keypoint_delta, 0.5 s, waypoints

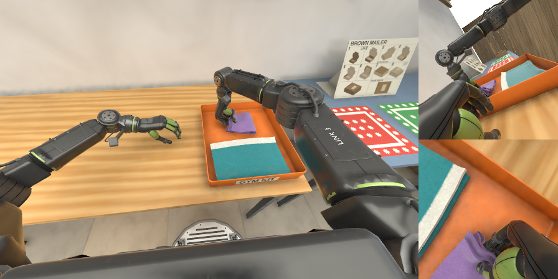R 111 492 493, 67 74 -3, -74 67 -4, 9, tips 17 34 125, 22 58 126, 4 58 126, -13 51 122, -28 52 110. L -146 449 354, 55 83 -3, -81 53 -25, 31, tips 15 -24 124, 21 -70 126, 4 -70 125, -13 -70 122, -28 -72 109. Base. Head -5 52. Camera 525, 0 79 61, 100 0 0

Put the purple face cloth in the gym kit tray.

R501501516492507491506494493t498505499i500496499m500499499r500501500l500500500 L500500500497502499504498501t500500500i500500500m500500500r500500500l500500500 B500500500
